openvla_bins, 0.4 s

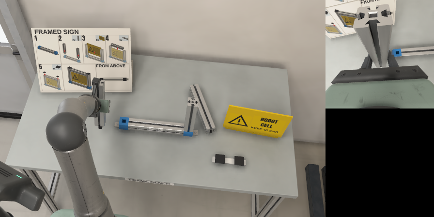R -253 -14 1540, 3 -1 100, 99 10 -3, 40. Camera 1475, 2 -54 -84

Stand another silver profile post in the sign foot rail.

158 121 121 164 132 127 69
